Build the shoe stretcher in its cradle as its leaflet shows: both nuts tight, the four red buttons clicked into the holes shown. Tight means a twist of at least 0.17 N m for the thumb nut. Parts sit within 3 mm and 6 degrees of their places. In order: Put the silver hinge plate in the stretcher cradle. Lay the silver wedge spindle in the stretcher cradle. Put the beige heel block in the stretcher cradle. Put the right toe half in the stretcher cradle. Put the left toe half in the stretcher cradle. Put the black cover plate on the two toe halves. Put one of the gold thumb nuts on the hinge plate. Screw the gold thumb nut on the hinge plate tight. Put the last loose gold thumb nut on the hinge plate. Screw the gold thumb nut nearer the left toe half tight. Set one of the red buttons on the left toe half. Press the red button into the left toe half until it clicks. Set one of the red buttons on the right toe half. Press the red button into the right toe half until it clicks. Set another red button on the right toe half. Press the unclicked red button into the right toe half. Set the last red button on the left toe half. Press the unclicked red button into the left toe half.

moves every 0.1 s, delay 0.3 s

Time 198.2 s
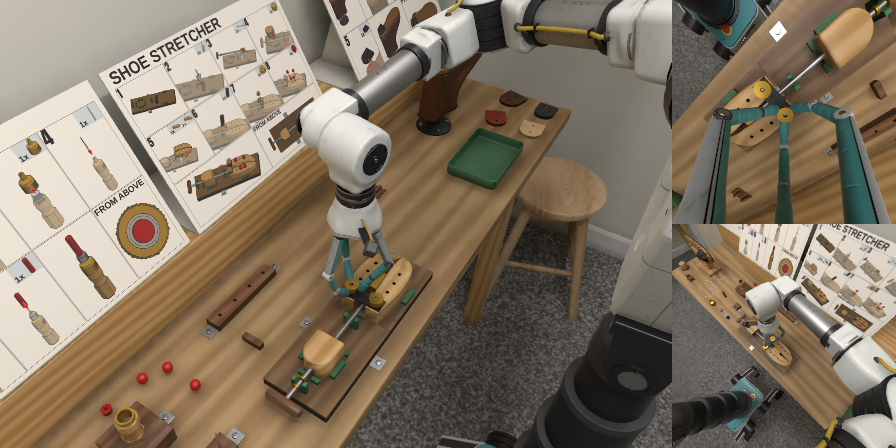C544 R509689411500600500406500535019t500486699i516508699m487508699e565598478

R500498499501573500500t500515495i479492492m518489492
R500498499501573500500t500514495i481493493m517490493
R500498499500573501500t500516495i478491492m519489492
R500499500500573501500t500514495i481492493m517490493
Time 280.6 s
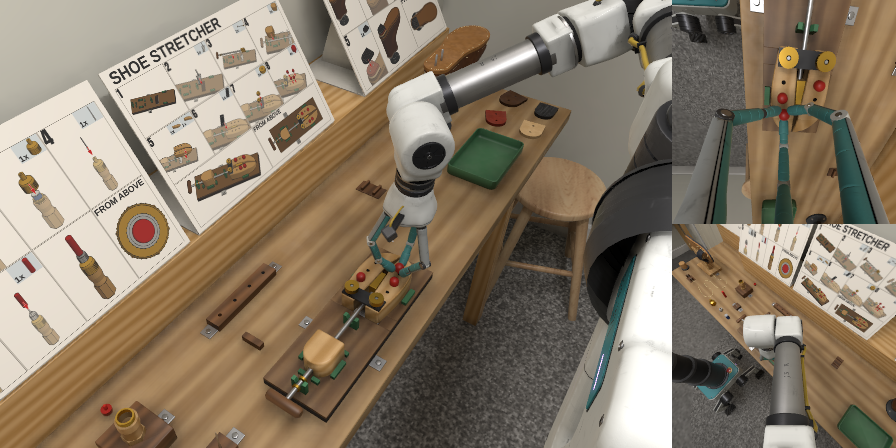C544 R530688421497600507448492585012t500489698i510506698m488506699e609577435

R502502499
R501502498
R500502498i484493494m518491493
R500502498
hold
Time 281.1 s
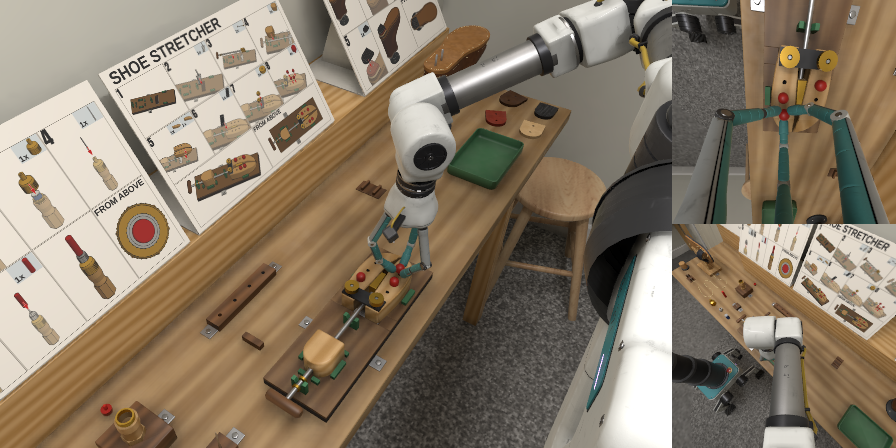C544 R530689421497600507448492585012t500489698i510506698m488506699e610577435

hold
hold
hold
R500500499
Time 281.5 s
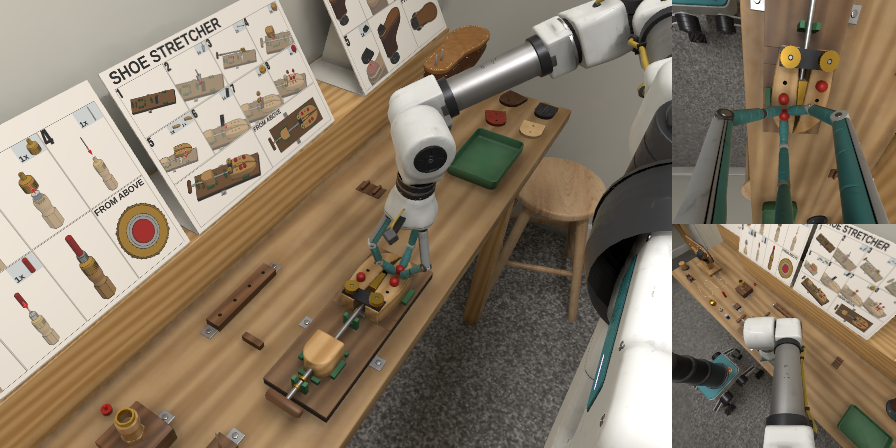C544 R530689421497600507448492585012t500489698i510507698m488507699e609577435

hold
hold
hold
hold
Rt500505499i492496498m509495497
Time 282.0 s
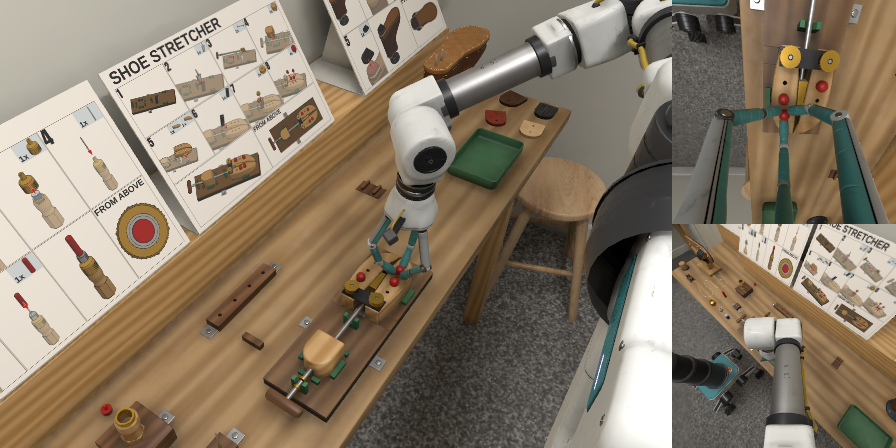C544 R530690421497600507448492585012t500489698i510507698m488507699e609577435

Rt500499500i500500501m500500501
Ri501500500m499500500
Rt500499499i501501499m499501499
Rt500498500i501501499m499501499
Rt500497500i502502500m498501500
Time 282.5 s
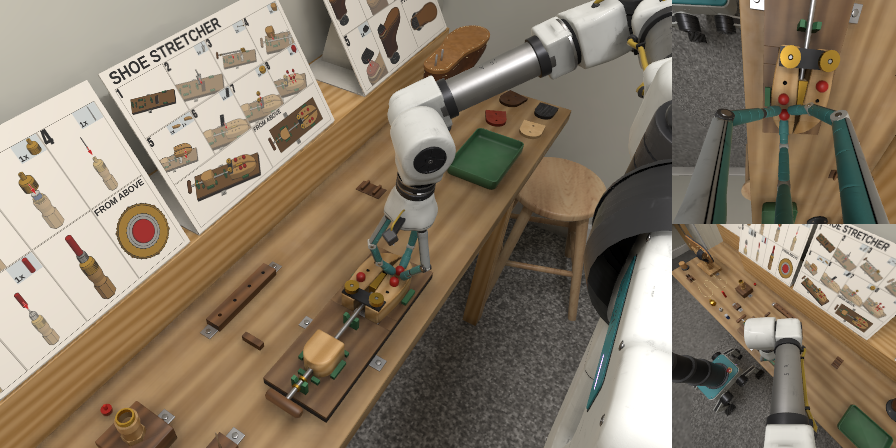C544 R530690421497600507448492585013t500488699i511507699m487507699e609577435

Rm498501500
Rt500497500i503501500
Rt500497500i503501500m499501500
Rt500497501
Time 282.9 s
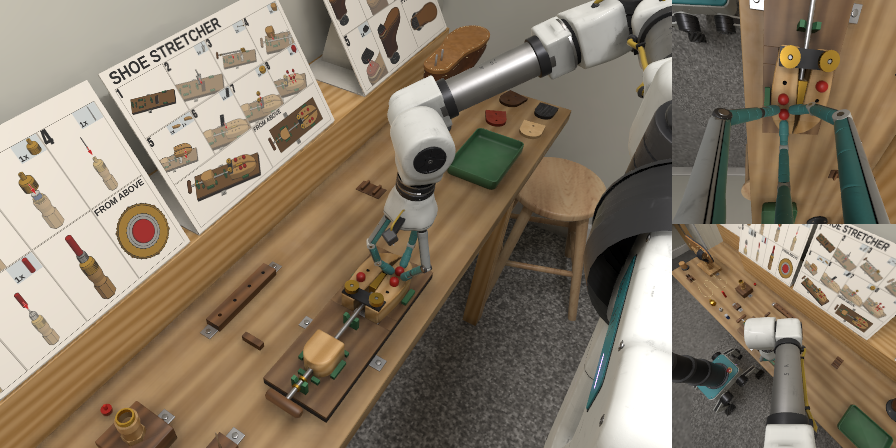C544 R530690421497600507448492585018t500486698i512508699m486508699e609577435

R501497499499500499500
R501494499498500499500
R500491500496500498500i501500501m499500501
R500489500495500498500
R499490501495500498500
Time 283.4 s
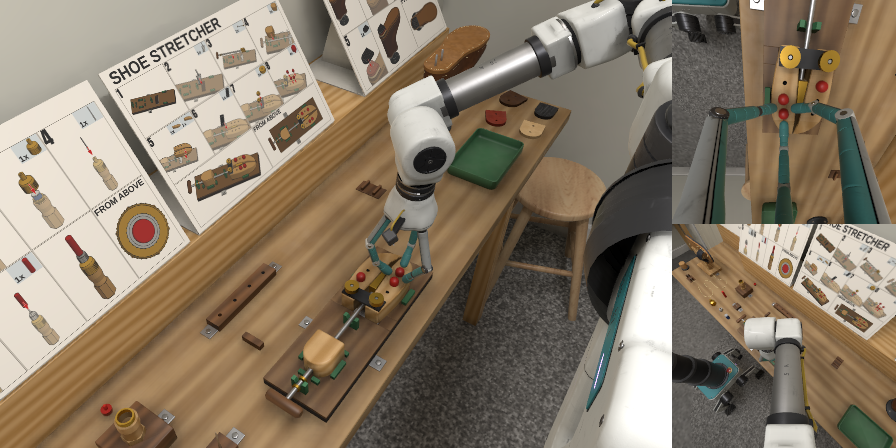C544 R530690421497600507448492585024t500481699i516510699m484509699e609577435

R500493500
hold
hold
hold
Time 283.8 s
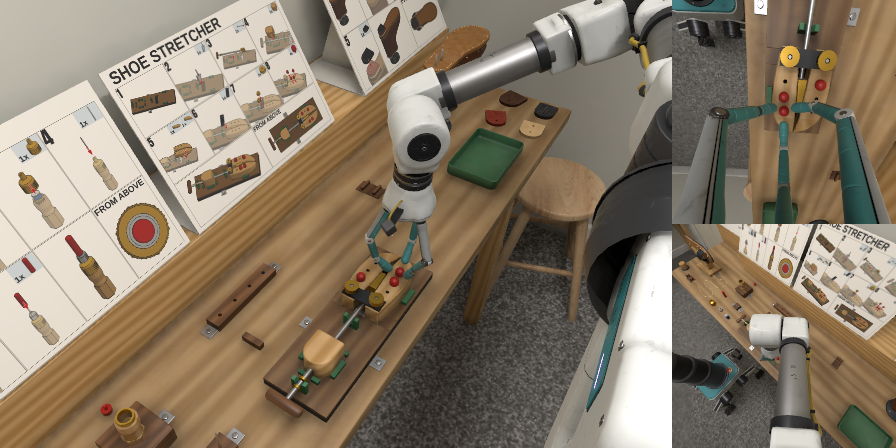C544 R530687421499600502447498585026t500481699i517510700m483509700e610576435

Rt500502500i497498500m503499500
Rt500508500i495497500m505498500
R500498499t500505500i495497500m505497500
Rt500505500i495497500m505497500
Rt500504500i496497500m505497500
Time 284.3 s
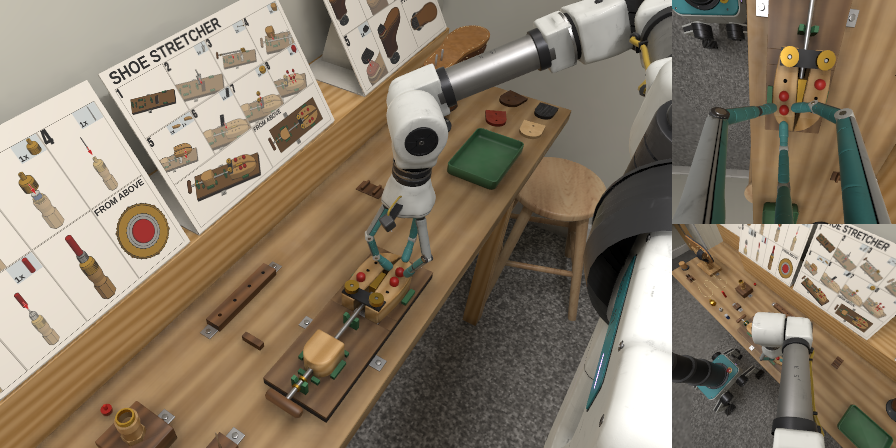C544 R530686421500600500448499585025t500481699i516510700m483509700e610576435

Rt500507498i491495497m508495497
Rt500501500i498499500m502499500
Rt500500501
Rt500498501
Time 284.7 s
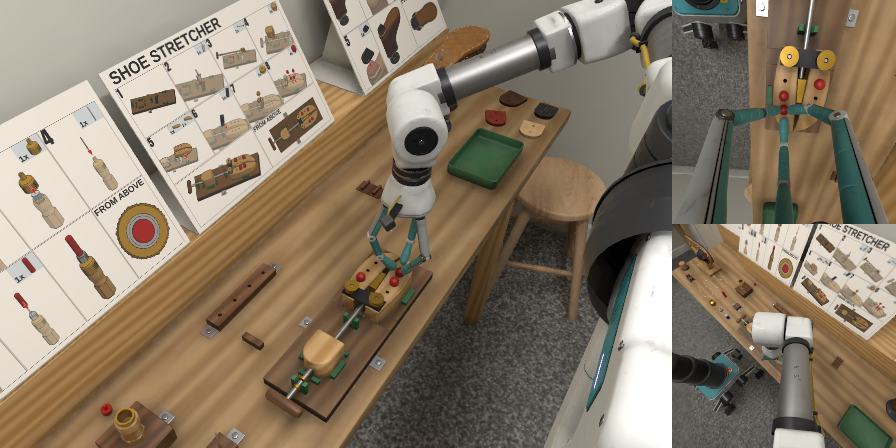C544 R530686421500600500447499585010t500489699i510506700m490506700e610576435

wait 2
R500502499
R500506498
R500508498e495499502
R500507498
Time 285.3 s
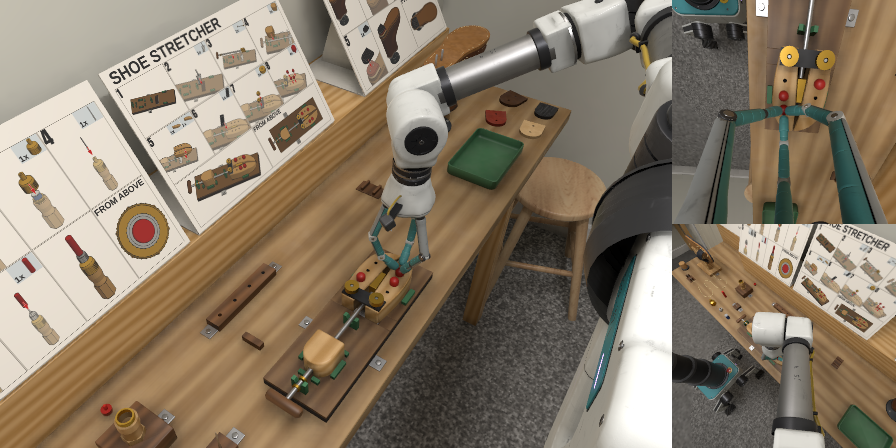C544 R530686421500600500448499585006t500490699i508504700m492504700e610576435

hold
hold
hold
R500496499t500497500i503502499m497503500
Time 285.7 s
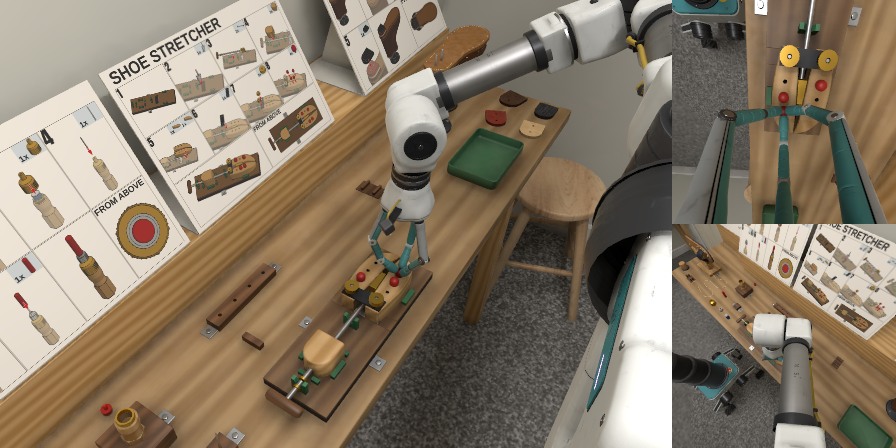C544 R530688421500600501447499585006t500490699i508504700m492504699e608576435

R500490498t500491500i509506499m491506500
R500485498t500488500i511507499m487508500
R500483498t500492500i507504500m492504500
R500486498t500498500m498501501
R500492499
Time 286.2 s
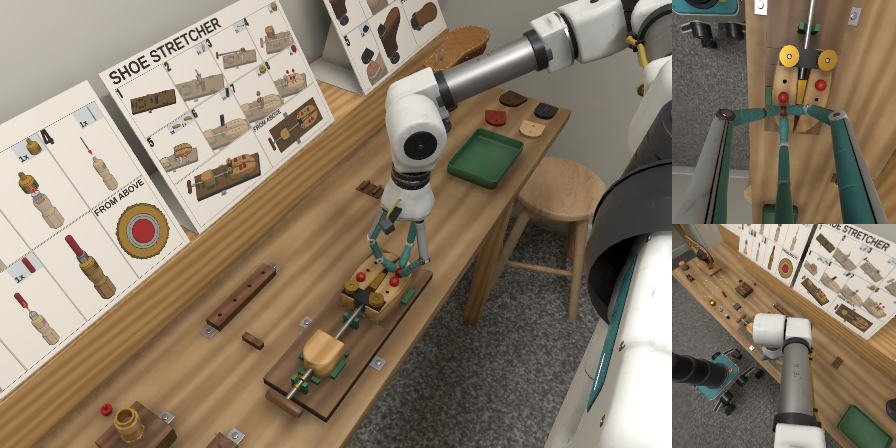C544 R530688421500600501448499585013t500486699i511506699m489507699e609576435

hold
hold
hold
Ri491495500
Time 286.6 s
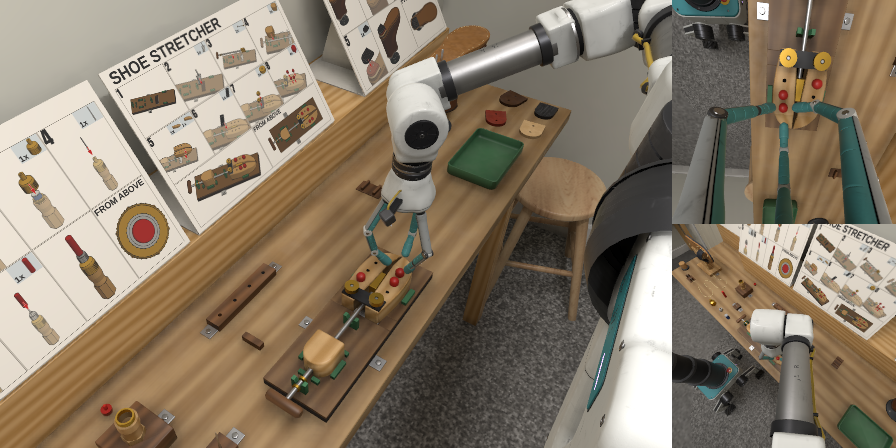C544 R530683421499600501447499585029t500479699i518511699m481511700e611575435

hold
hold
hold
hold
hold
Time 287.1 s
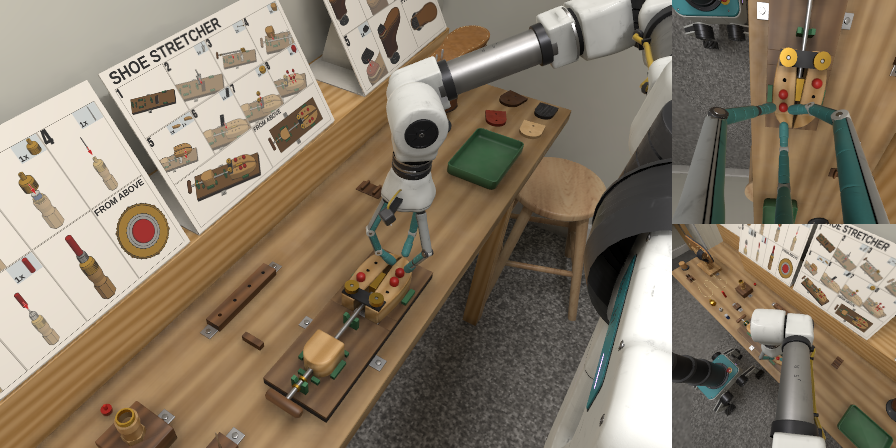C544 R530683421500600500448499585024t500480699i512507699m482510700e611575435

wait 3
R500488498500503500500
R499476497500507500500
R493460493501517502500
R484451487501526503500
R467456477500533503500
R452468468499535503500
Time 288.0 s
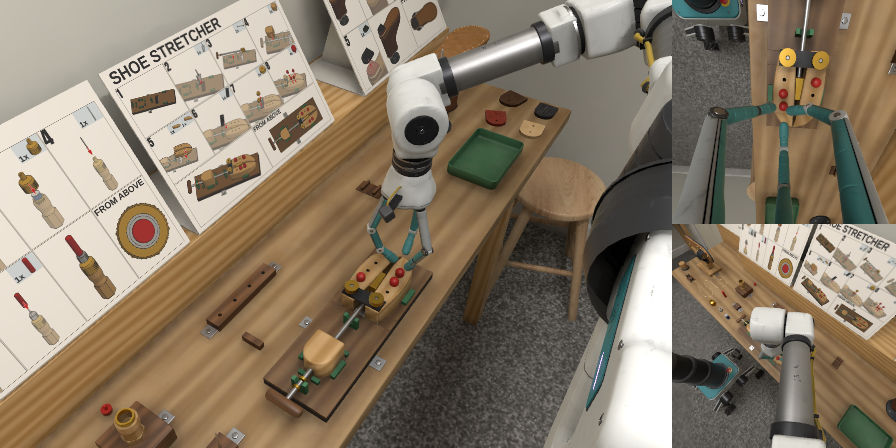C544 R530681421500600500450500587022t500480699i509506699m482510700e612575434

R440480462499535503500
R435485460499535504500e429482514
R435485458499535505500e427481510
R437484457499535505500e428482505
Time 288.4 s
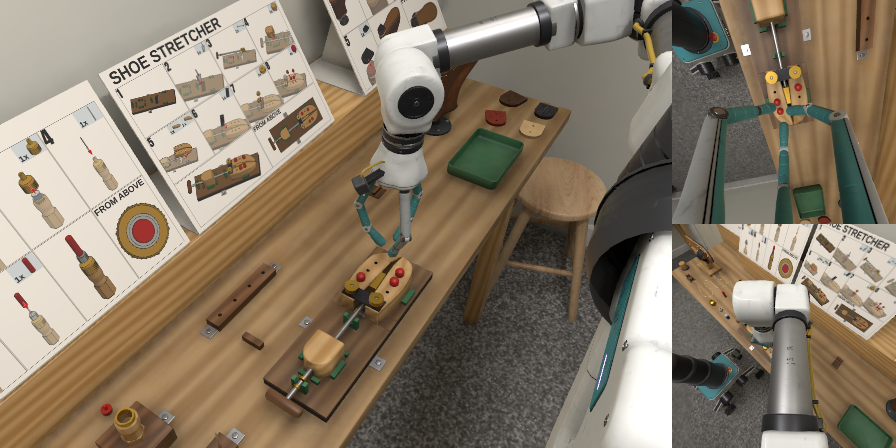C544 R521667415496600501481498598022t500480699i509506699m482510700e606573436

R439485456498535505500e428487499
R439486456497535505500e431490495
R437486455497535505500e430490490
R435486455496535505500
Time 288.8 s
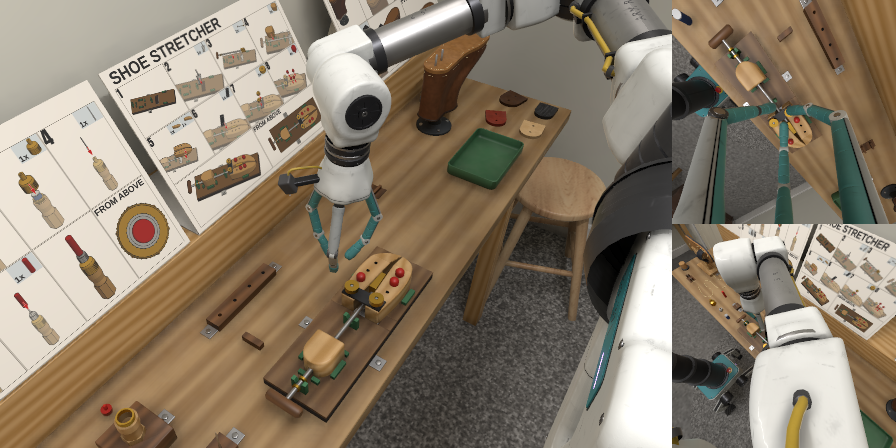C544 R499662402493600503521499598022t500480699i509506699m482510700e580567440

R434485454496535506500
R434484455496535506500
R436484456496535506500
R437484458495535505500e441494470
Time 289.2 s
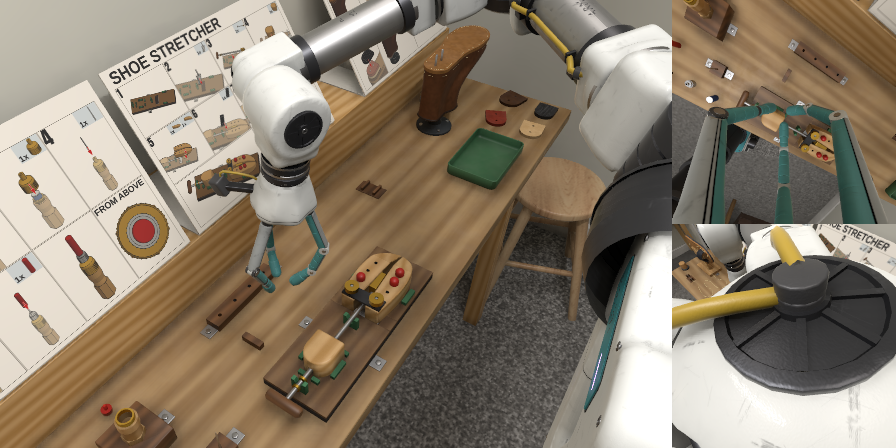C544 R478658388489599503558504582022t500480699i509506699m482510700e555563436

R436486459495535506500
R436490460494536506500
R438505464494538507500
R443522471493541507500
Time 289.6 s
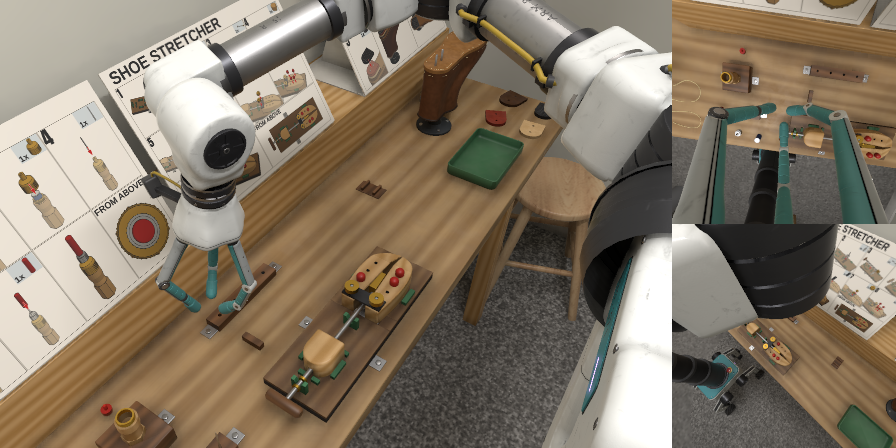C544 R456653373485599503585511552022t500480699i509506699m482510700e532561427

R454544483492541507500
R465560493492539507500
R475570500492537507500
R480572502493535507500e488543487
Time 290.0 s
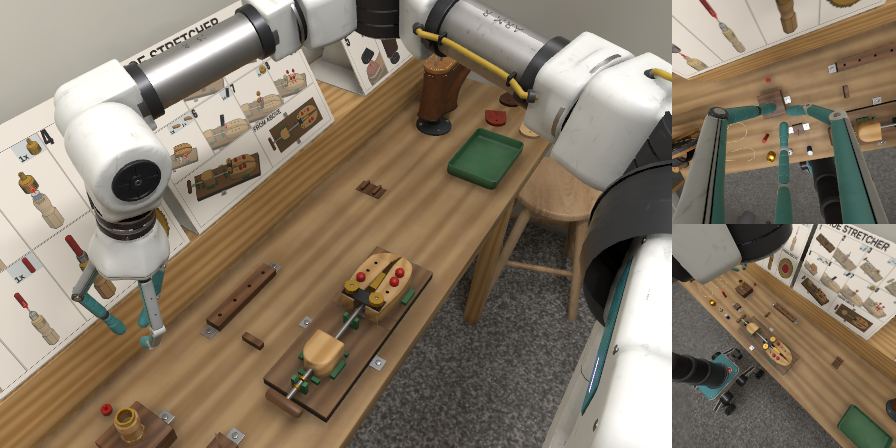C544 R435653361481598504598519511022t500480699i509506699m482510700e515563415

R482570502493533506500e490542486
R483566501493529506500e490541484
R486553501495521504500
R490539501497512503500
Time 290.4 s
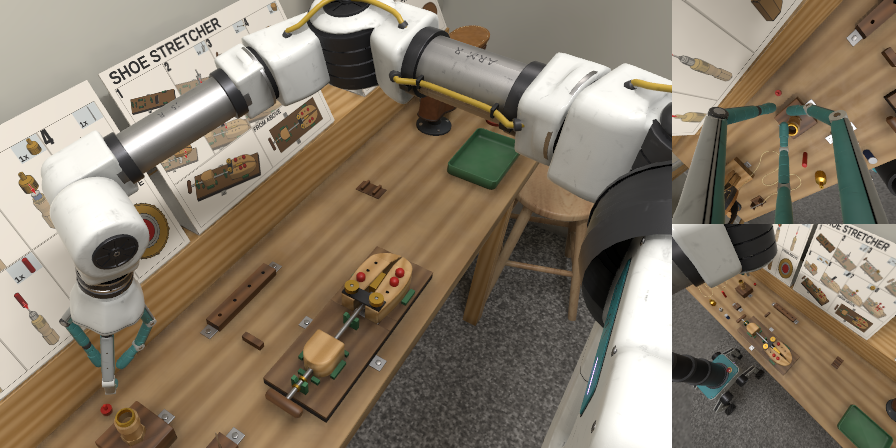C544 R424674360476597505591524466022t500480699i509506699m482510700e508576408

R494521500
hold
hold
hold
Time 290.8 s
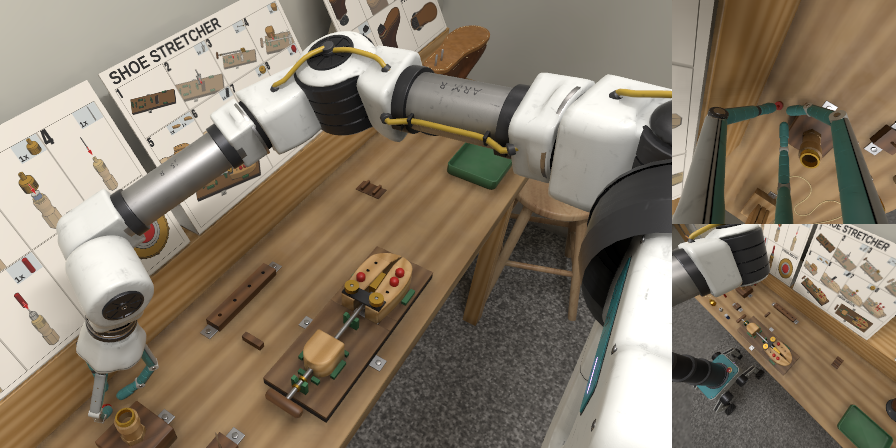C544 R418694360473596505577525441022t500480699i509506699m482510700e505588403

hold
R499502500
R497505501
R496508501
R496508500
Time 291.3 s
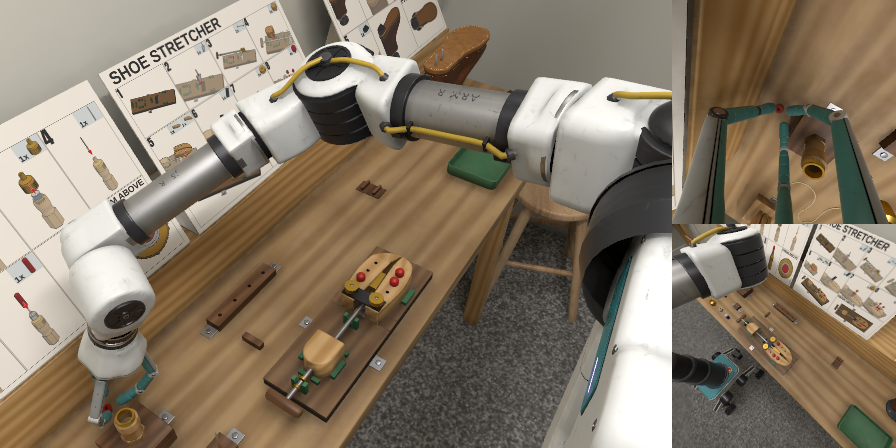C544 R418696360472596505576525440022t500480699i509506699m482510700e504589403

R497508499
R498508499
R498508499
R498507500
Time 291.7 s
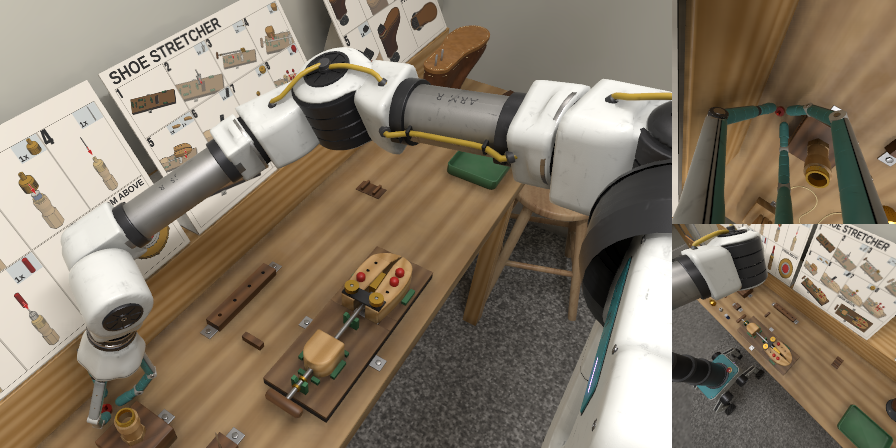C544 R416699361472596505576525440022t500480699i509506699m482510700e504591401

R498506500
R498506499
R499504499
Ri501500501
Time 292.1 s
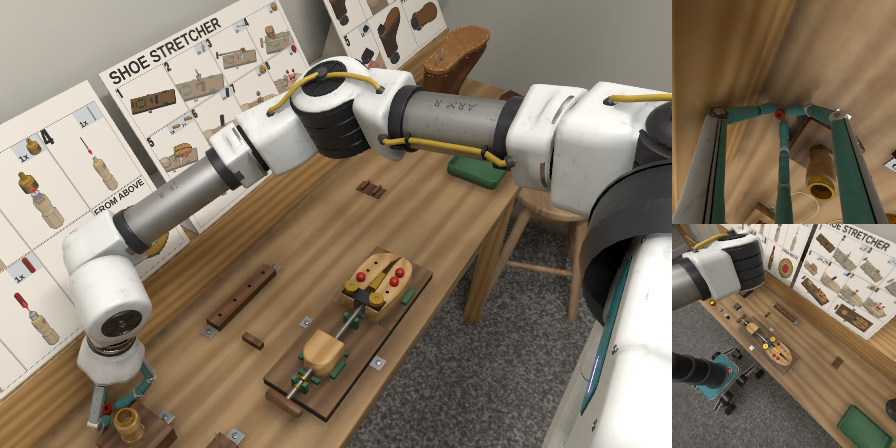C544 R416702361473596505576525440022t500480699i509506699m482510700e503593400

Rm501499500
hold
Rm501499499
Ri501501502
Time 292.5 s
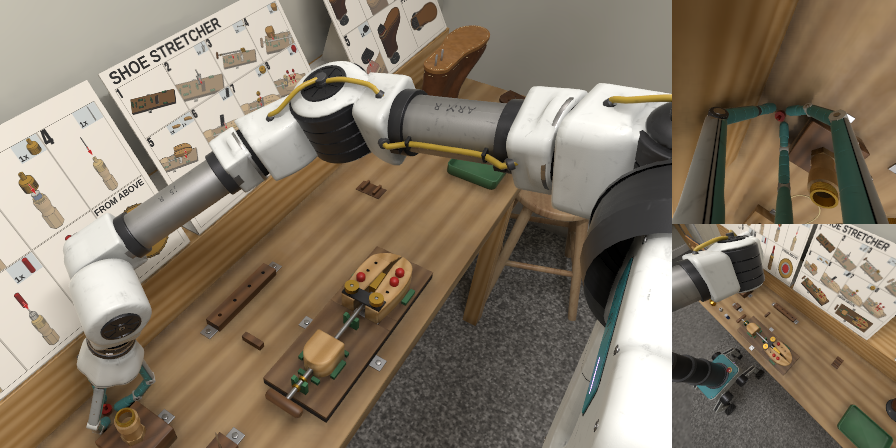C544 R415703361472596505576525440021t500480699i508504698m483510700e503594399

Rt500504501m505497500
Rt500503501i501502502m504498501
Rt500504501i503504503m504498501
Rt500505500i505506503m503499500
Rt500508498i507507502m504498499
Rt500510497i506506502m506496498
Ri506506502m507494498
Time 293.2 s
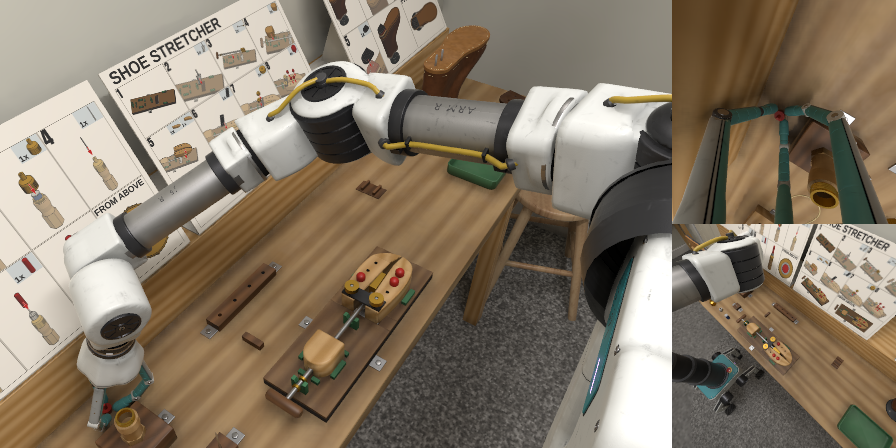C544 R415703361472596505576525440015t500483700i507504699m487508700e503594399

Rt500508497i507506502m506492497
hold
Rt500507498i507505503m505494498
hold
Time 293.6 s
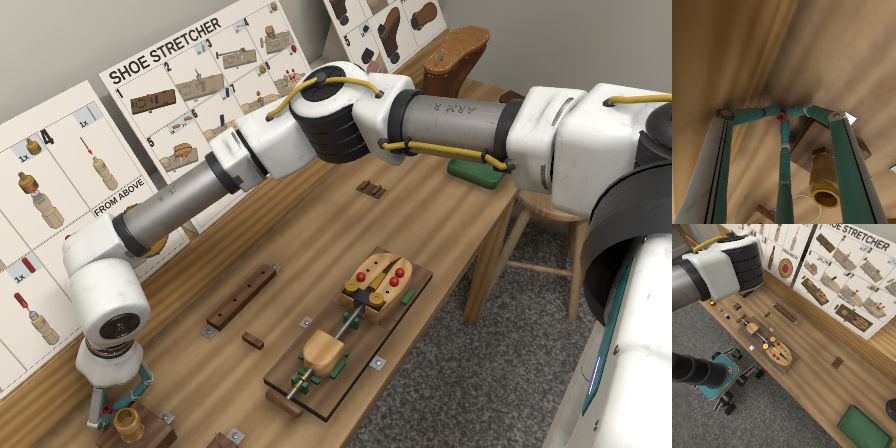C544 R414703361472596505576525440013t500487700i508505699m488509700e503594399

hold
R503498499
R504493499
R506486499
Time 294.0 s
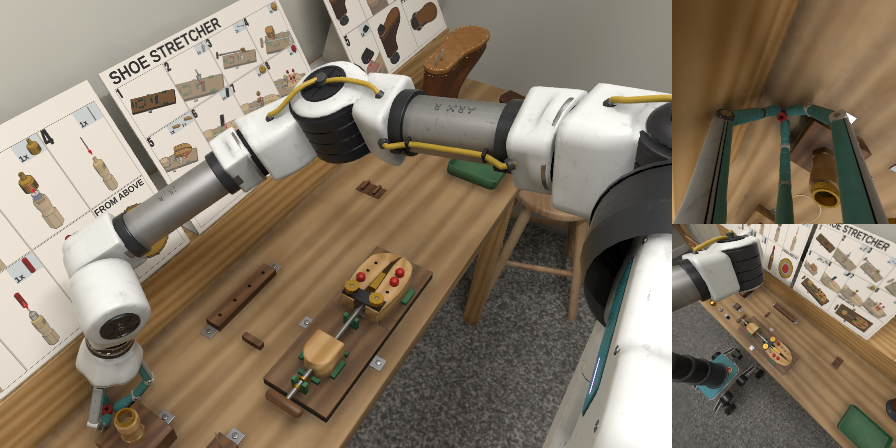C544 R415703361472596505576525440013t500488699i509506699m488510700e503594399

R508479498t500498500i503502501
R508475497t500497500
R507475497t500497501
R505483498t500501500
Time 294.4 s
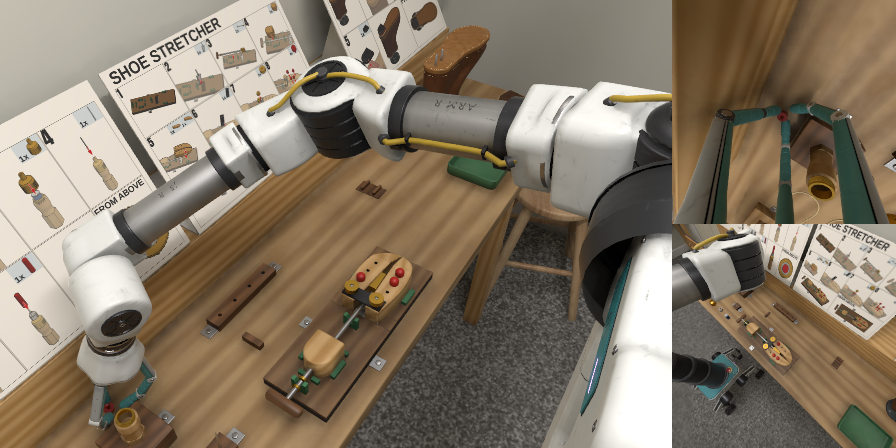C544 R416701361472596505576525440018t500488699i515510702m488510700e504593400

Rt500505499
R501496498t500509498
hold
hold
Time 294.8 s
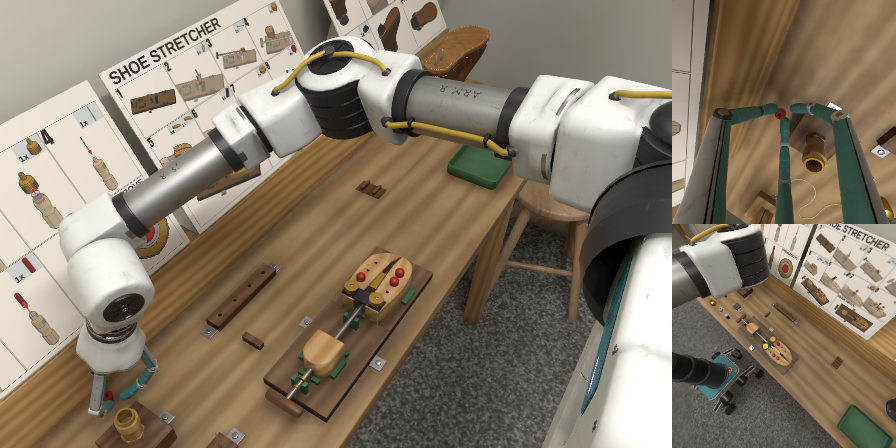C544 R418694361472596505576525440019t500482701i515509701m490507699e505588404

hold
R504488498t500502499
R509476498500501500500t500503498m504494498
R519464504497506502500
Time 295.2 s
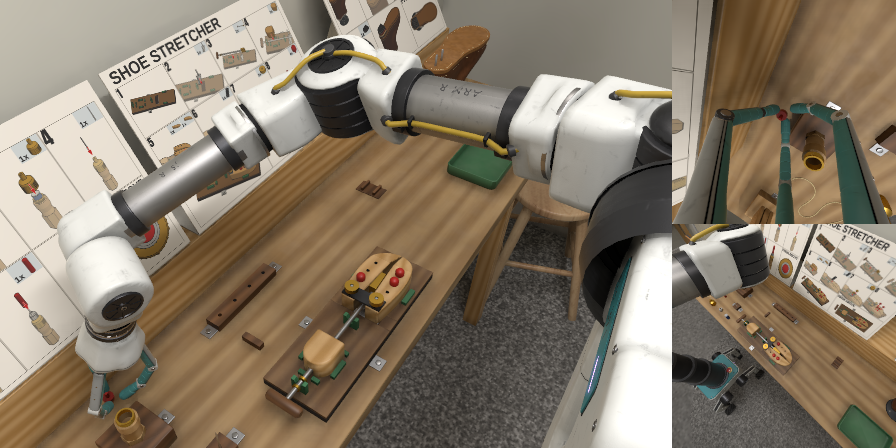C544 R418693361472596505576525440017t500486700i515509701m490509700e505588404

R530460512493513504500t500505498
R547467526487524507500t500507498e553481551
R560475537481533509500m504494498
R568484545477539510500
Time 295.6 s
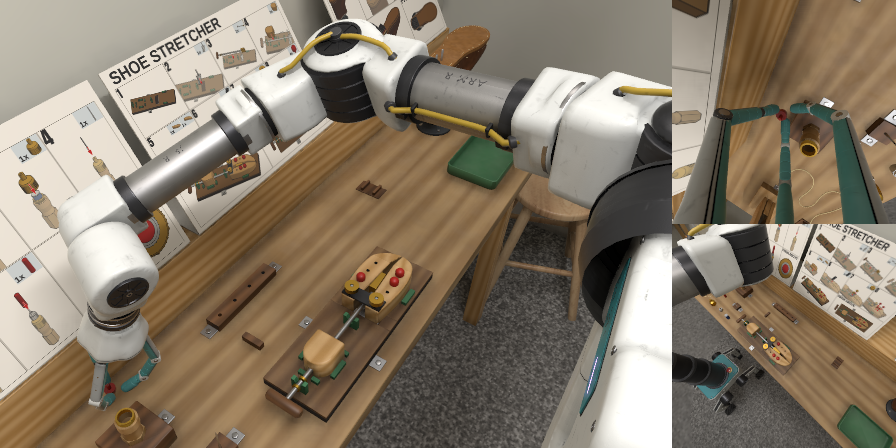C544 R421686361471596505574525437018t500485699i515509701m490509700e507584407

R571487548473541509500
R570490551472542508500e614509545
R567492554470541507500e619508533
R564496556469540506500e618506520
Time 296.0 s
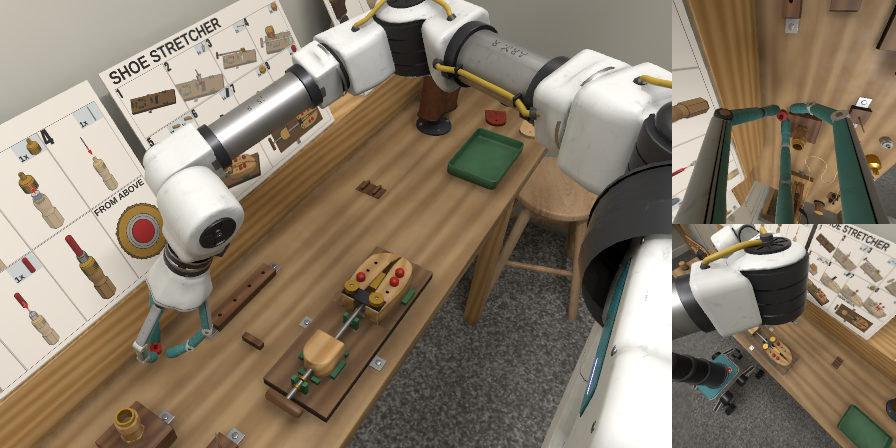C544 R440677373462592497543515411017t500486699i515509701m490509700e528579425

R561499557468539505500e615506508
R559501558467538504500e607505497
R558502559466537503500e599502489
R555503559466534503500e586499484
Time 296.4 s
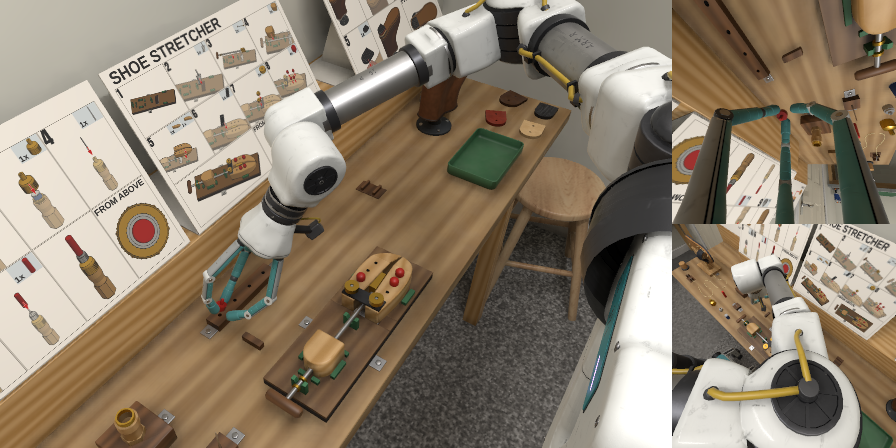C544 R458675389452587488502487401017t500486699i515509701m490509700e566582439

R552503558467532502500
R549504556468530501500
R548504555468528500500
R549505555466528500500
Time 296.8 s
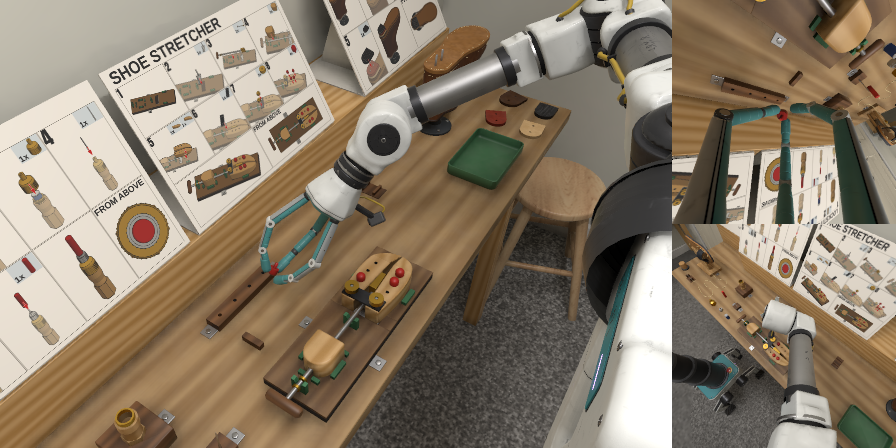C544 R479675410441577477460447425017t500486699i515509701m490509700e600583437

R551503557464528499500
R553503559461529499500
R554506558460528498500
R555511556459526497500
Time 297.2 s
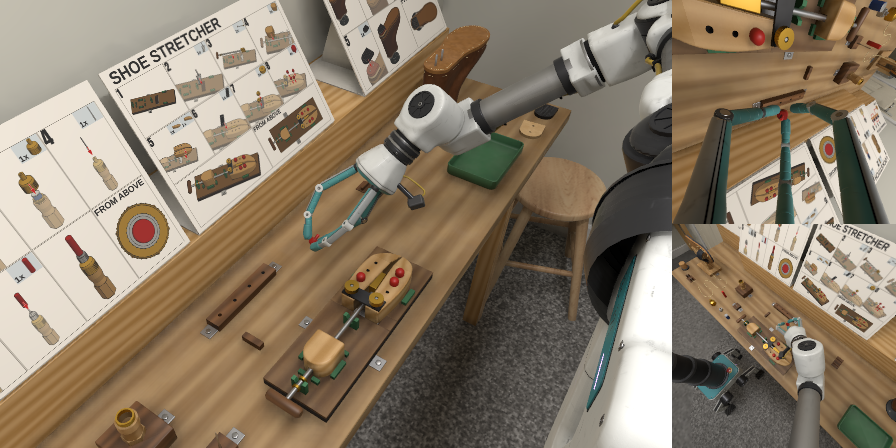C544 R495677429433568470441427466017t500486699i515509701m490509700e617581432

R555517553459524496500
R553521549460522495500
R549525543461520495500
R540527534466516495500
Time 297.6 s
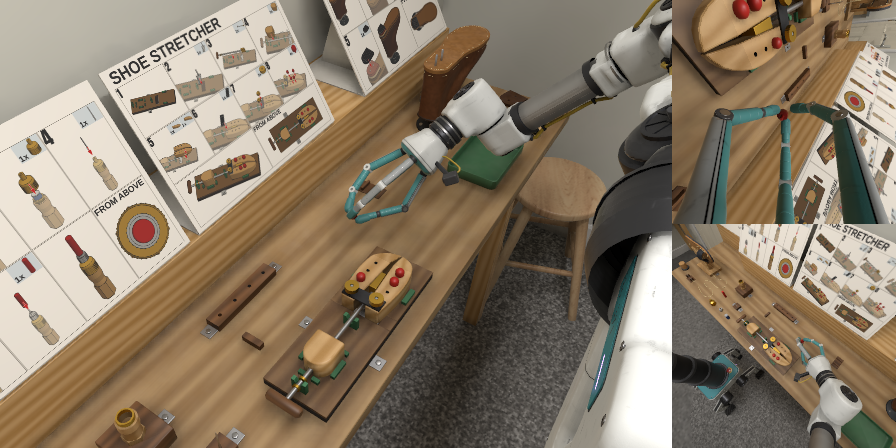C544 R513679449425555463435427521017t500486699i515509701m490509700e621580430

R528529523477510497500e464544504
R516529513
R507528505
R503523501
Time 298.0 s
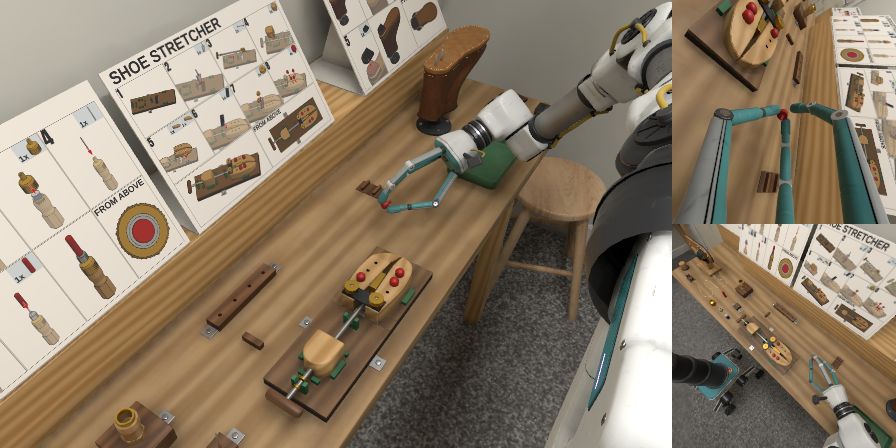C544 R528687463420543458441450563017t500486699i515509701m490509700e614590432

R502515498
R501506498
hold
hold
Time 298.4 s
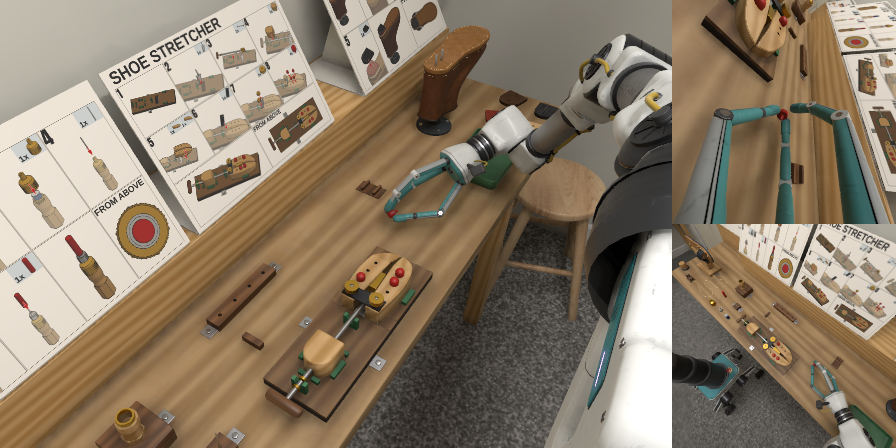C544 R531697466419541458442454567017t500486699i515509701m490509700e605601432

hold
R500501498
R500505498
R500508497
R499508497
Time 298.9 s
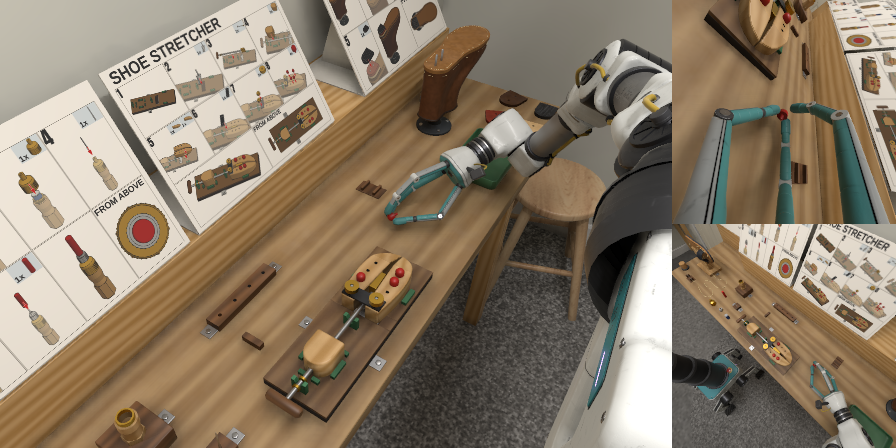C544 R531698466419541458442454567017t500486699i515509701m490509700e604603432

R499506498
R500504498
R500502498
hold
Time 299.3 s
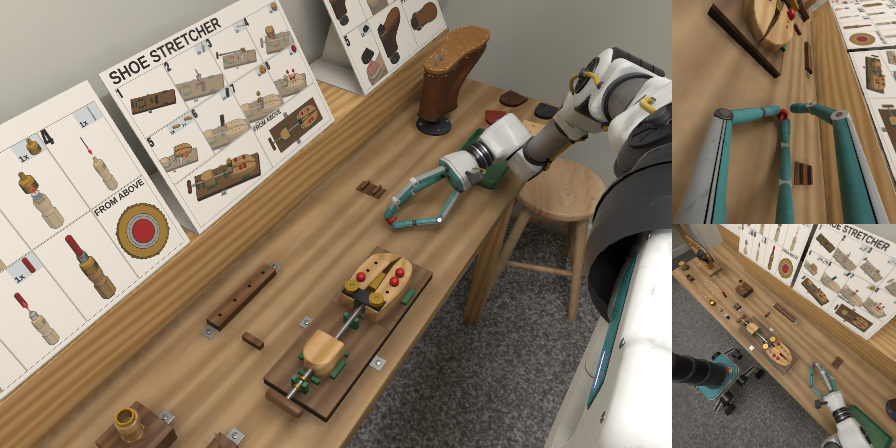C544 R531701466419541458442454567017t500486699i515509701m490509700e603605431

hold
hold
hold
hold
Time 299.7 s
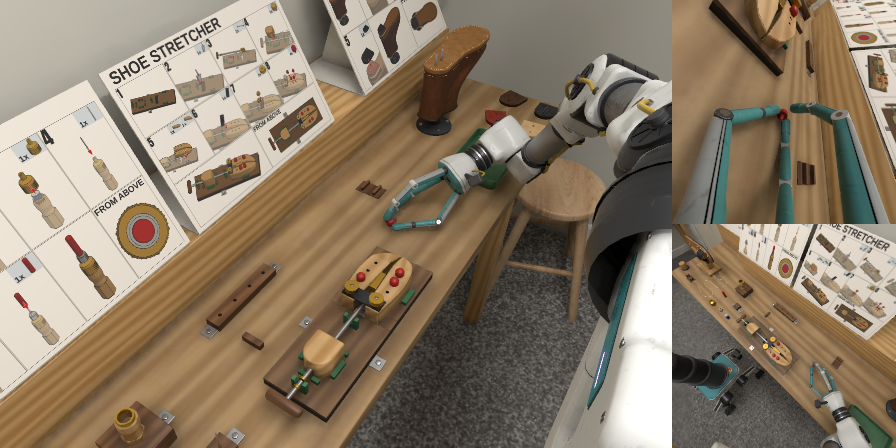C544 R531702466419541458442454567017t500486699i515509701m490509700e601607431

R501497497
hold
hold
R500497497
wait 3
Rt500495500i502500499m495503500
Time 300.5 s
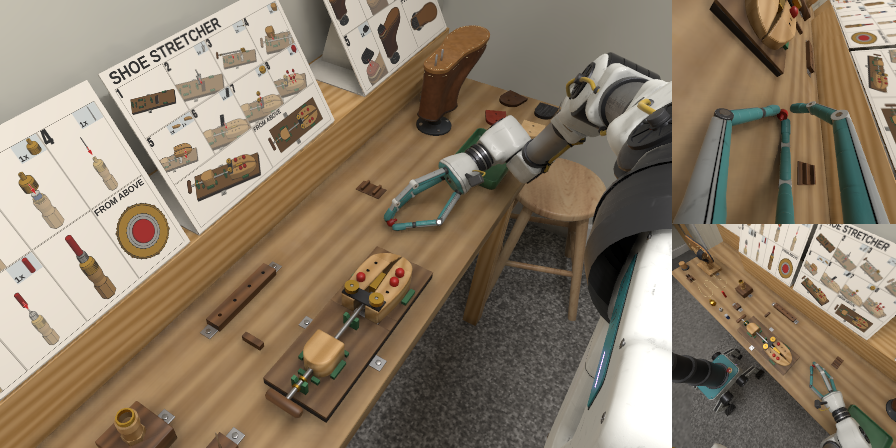C544 R531702466419541458442454567017t500486699i515509701m490509700e602607431

Rt500496499m496502499
Ri501500499
Rt500497500i500500499m497501500
Rt500498501m497500501
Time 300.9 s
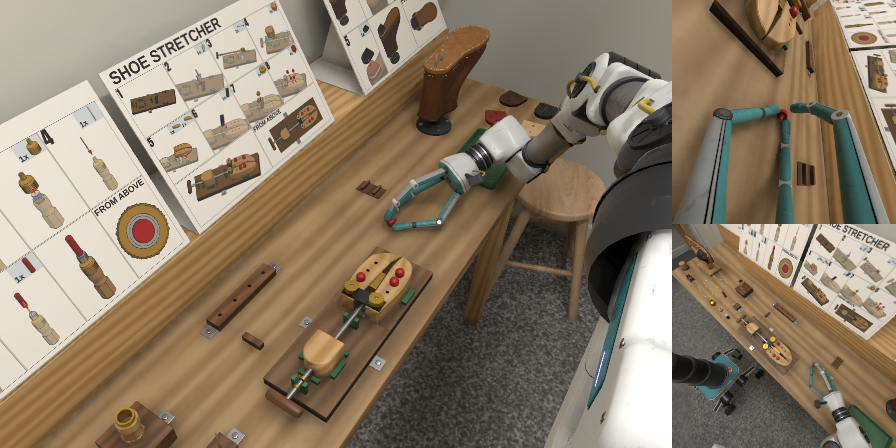C544 R531702466419541458442454567020t500484699i515509701m488510700e602607431

Rm498499501
Rt500499501m499499500
Rt500498501
Rm499498500
Rt500497502m499499500
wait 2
Rt500497500
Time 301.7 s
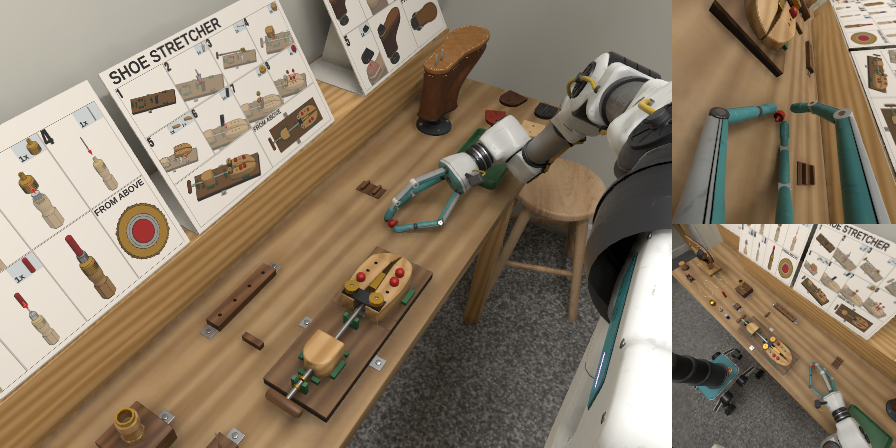C544 R531702466419541458442454567025t500480700i516509700m484510699e602607431

Rt500497499
R500497497
R500493498t500498499m499501501
R500487498t500499499
R499482498t500501500
R499479497
R500478498t500501501m500499500
R500481498m500499499
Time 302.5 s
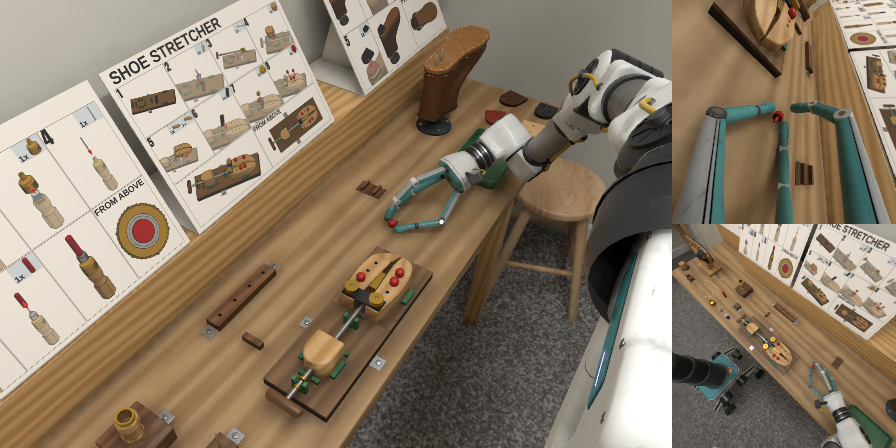C544 R531700466419541458442454567027t500478699i516509700m483511700e603605431

Rt500501500
hold
hold
hold
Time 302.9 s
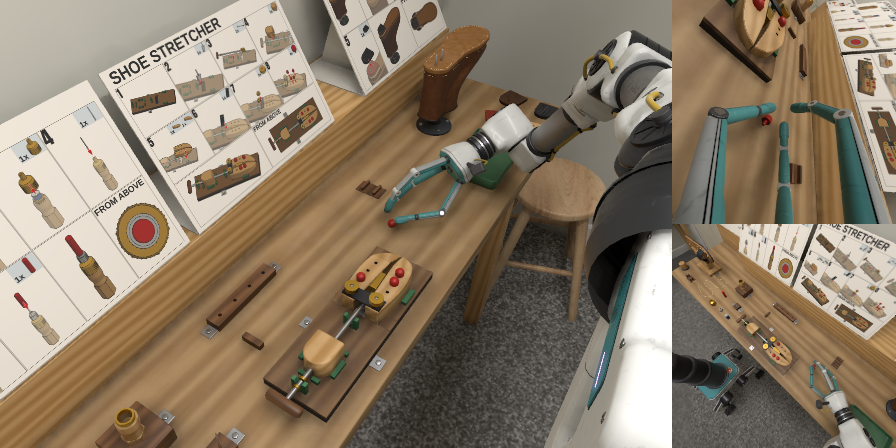C544 R531695466419541458442454567027t500479699i516509700m482510700e607599432

Rt500494500i502501500
hold
Rt500494500
Rt500494500
Rt500494500
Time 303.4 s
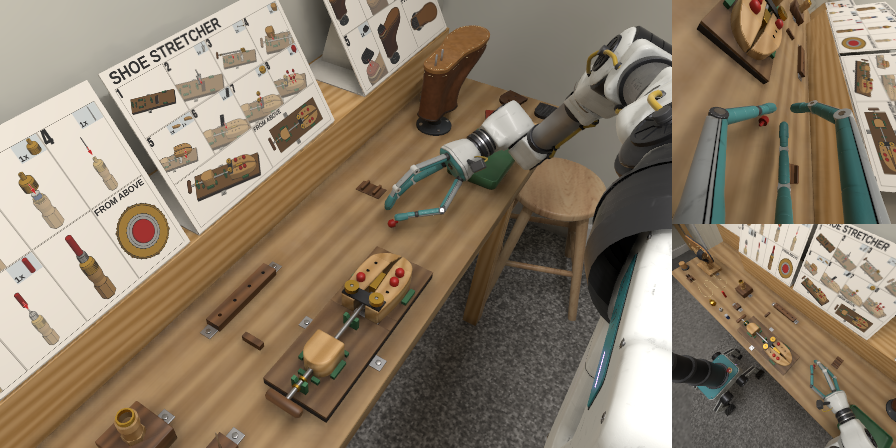C544 R530693466419541458442454567027t500479699i516509700m483510699e607598432

Rt500494500
hold
hold
hold
